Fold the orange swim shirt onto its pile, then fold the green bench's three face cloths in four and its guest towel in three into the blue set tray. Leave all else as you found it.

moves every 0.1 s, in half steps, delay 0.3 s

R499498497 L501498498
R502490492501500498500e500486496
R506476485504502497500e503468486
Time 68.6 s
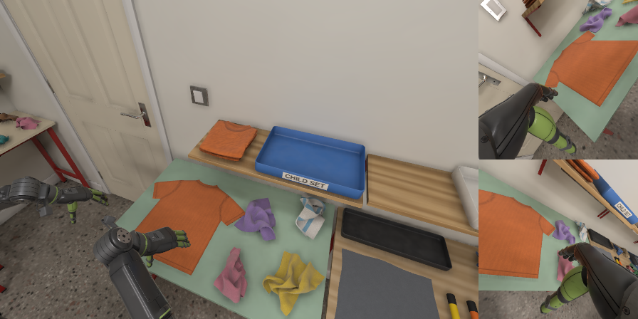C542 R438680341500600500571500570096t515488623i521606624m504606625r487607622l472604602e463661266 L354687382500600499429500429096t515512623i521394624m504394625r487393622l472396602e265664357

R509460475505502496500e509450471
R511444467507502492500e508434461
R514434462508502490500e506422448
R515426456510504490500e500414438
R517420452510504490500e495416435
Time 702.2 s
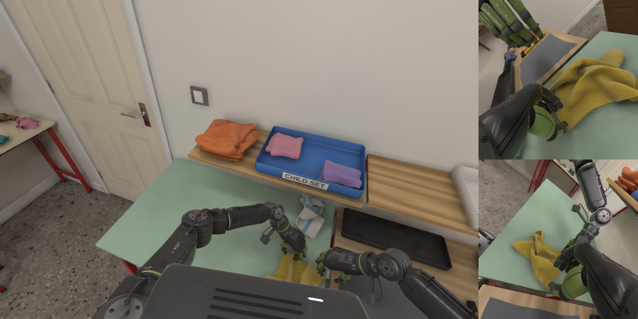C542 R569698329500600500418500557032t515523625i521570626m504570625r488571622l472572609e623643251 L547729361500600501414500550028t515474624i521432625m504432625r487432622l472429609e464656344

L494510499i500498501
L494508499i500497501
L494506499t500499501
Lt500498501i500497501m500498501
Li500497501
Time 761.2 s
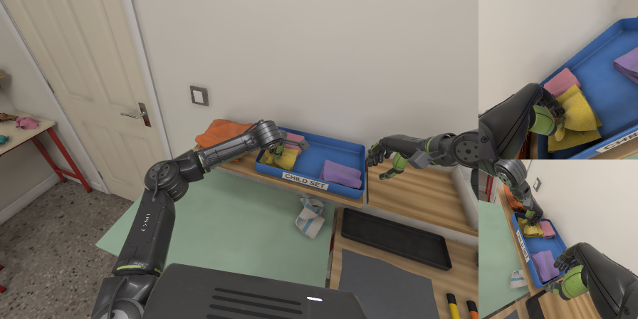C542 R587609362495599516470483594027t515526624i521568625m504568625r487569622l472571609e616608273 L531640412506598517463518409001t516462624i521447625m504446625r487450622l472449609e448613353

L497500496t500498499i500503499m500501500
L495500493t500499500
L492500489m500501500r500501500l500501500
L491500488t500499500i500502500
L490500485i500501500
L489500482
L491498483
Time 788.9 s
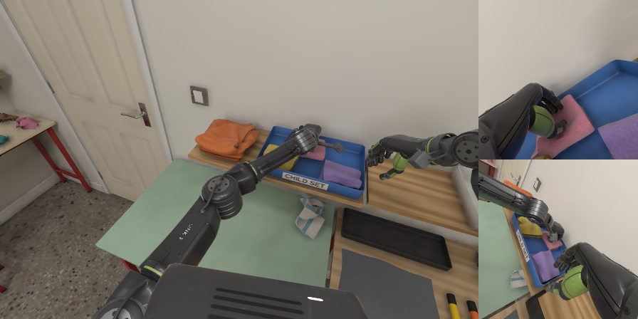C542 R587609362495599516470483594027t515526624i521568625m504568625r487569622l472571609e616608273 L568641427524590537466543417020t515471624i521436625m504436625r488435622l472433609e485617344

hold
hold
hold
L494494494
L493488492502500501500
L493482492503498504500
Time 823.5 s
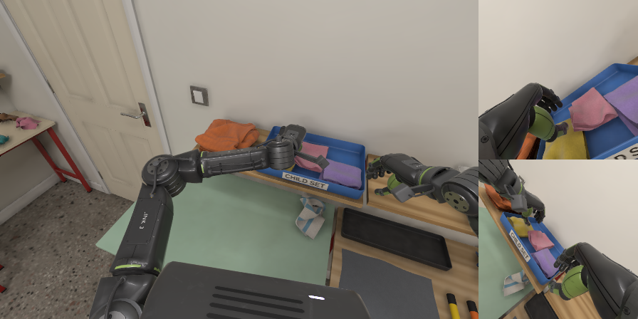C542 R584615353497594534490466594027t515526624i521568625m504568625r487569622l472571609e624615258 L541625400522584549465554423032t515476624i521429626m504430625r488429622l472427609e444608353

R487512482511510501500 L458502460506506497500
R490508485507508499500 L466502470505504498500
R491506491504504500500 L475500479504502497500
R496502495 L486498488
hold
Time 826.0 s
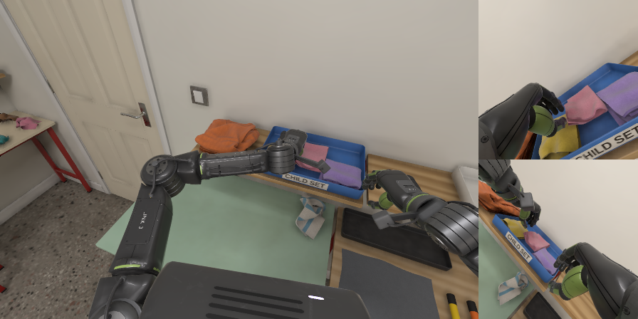C542 R580619349500590544500456590027t515526624i521568625m504568625r487569622l472571609e625618252 L547626400521588543465548419013t515467625i521439625m504439625r488438622l472436609e451608353

R497498498500502500500 L539512533490500501500
L538514535492500502500
L537514537492500502500
R497498498 L536516534490500501500
L523524524
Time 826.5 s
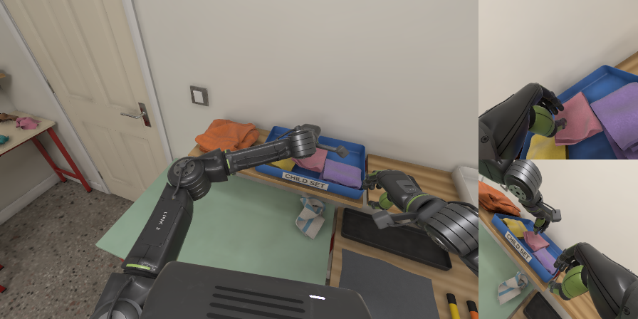C542 R580619349500590544501456590027t515526624i521568625m504568625r487569622l472571609e625618252 L559629409518592534465539415014t515468625i521439625m504439625r488438622l472436609e468608350

L511532513
L501532507
L498524503
L497510501
hold
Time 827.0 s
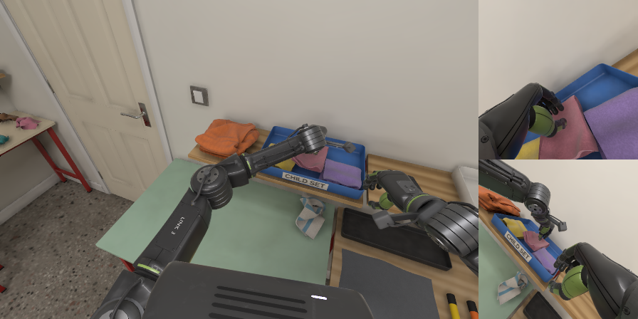C542 R580619348500590544501456590027t515526624i521568625m504568625r487569622l472571609e625618253 L566637414517594530464534413014t515468625i521439625m504439625r488438622l472436609e478612347

L497498498
hold
hold
hold
hold
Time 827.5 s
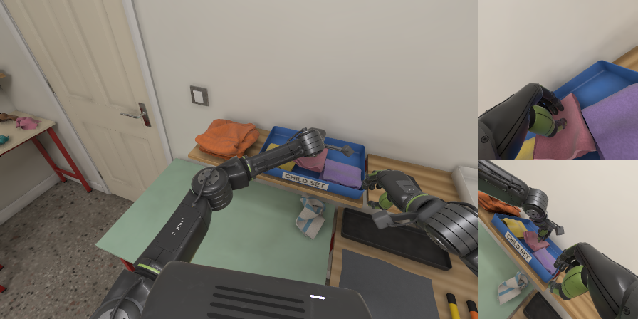C542 R580619348500590544501456590027t515526624i521568625m504568625r487569622l472571609e625618252 L566638415517594530464535413014t515468625i521439625m504439625r488438622l472436609e478613347

L495498497
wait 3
L496500500
L496504500
L497508501498502499500
L497508501
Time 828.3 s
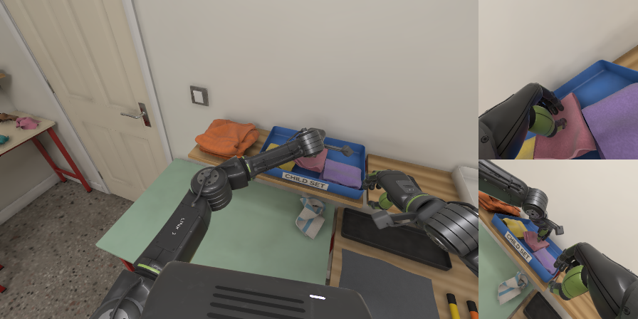C542 R580619348500590544501456590027t515526624i521568625m504568625r487569622l472571609e625618252 L566638415518594530464535413014t515468625i521439625m504439625r488438622l472436609e478613347

L497506501
hold
L497500498
L497500498
hold
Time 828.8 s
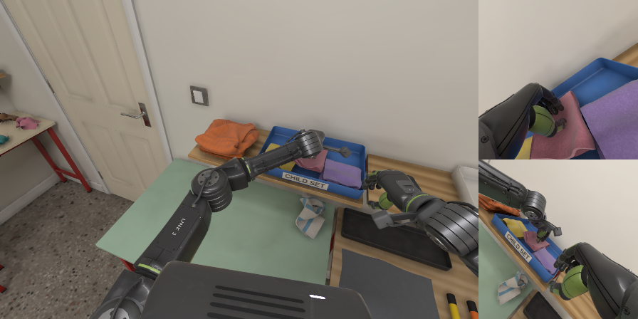C542 R580619349500590544501456590027t515526624i521568625m504568625r487569622l472571609e625618252 L566641416518594529464534413014t515468625i521439625m504439625r488438622l472436609e478614347

L497500498
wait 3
L497498501
L499498506t499500500
L501500510503500499500
L503500511504500497500
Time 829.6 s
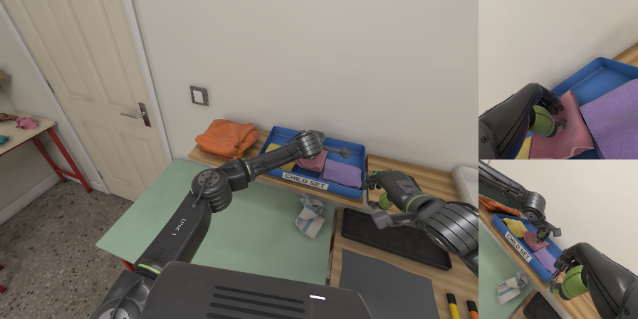C542 R580619348500590544501456590027t515526624i521568625m504568625r487569622l472571609e625618252 L566641415518594529464534413014t515468625i521439625m504439625r488438622l472436609e478614347

L504498514504500497500
L503498515505500496500
L501498514506500497500
L501496514
L504496514504500497500t501500499
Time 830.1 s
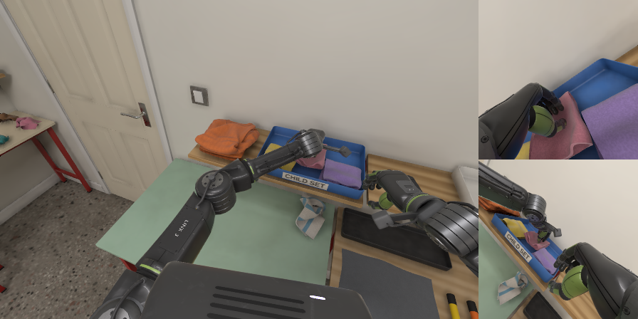C542 R580619348500590544501456590027t515526624i521568625m504568625r487569622l472571609e625618253 L567641419519593531464536414014t514468625i521439625m504439625r488438622l472436609e482615346

L504496514505500496500
L500496512
L500496509504500497500
L500496504
Lt500500501
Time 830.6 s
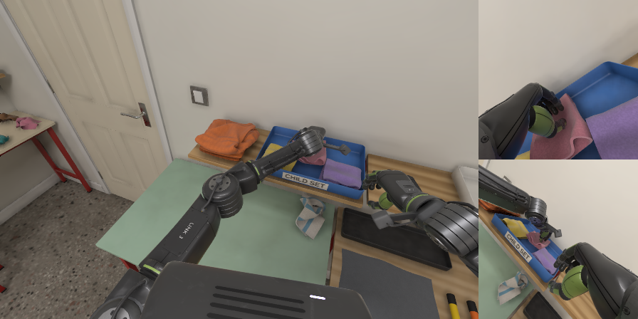C542 R580619348500590544501456590027t515526624i521568625m504568625r487569622l472571609e625618253 L569641424522591535465541415014t515468624i521439625m504439625r488438622l472436609e486615344

hold
hold
hold
L492486493
L491474488503498499500
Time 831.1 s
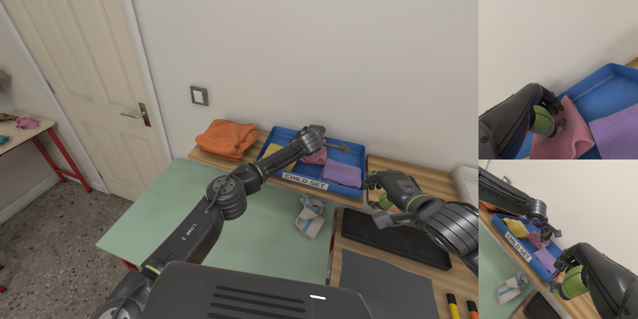C542 R580619348500590544501456590027t515526624i521568625m504568625r487569622l472571609e625618253 L570640425522591536466542416014t515468624i521439625m504439625r488438622l472436609e487615343

L485462482505498498500
L480456475505500498500
L468460464507500499500
L457470451510498499500
L451478445510498499500
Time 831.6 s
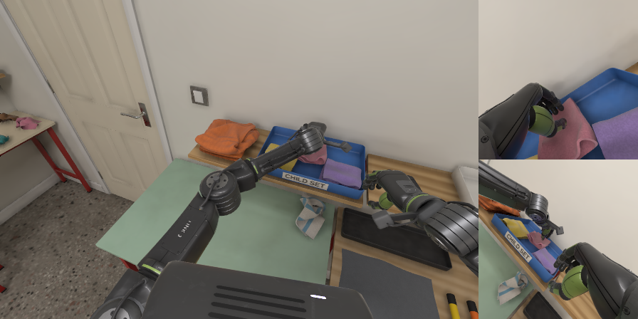C542 R580619349500590544501456590027t515526624i521568625m504568625r487569622l472571609e625618253 L567632421523589540466545417014t515468625i521439625m504439625r488438622l472436609e480613346

L451480445510498499500e431492517
L451484445510500499500e436492512
L451490445510500499500e438496509
L451500445510500499500
L451506445510502499500
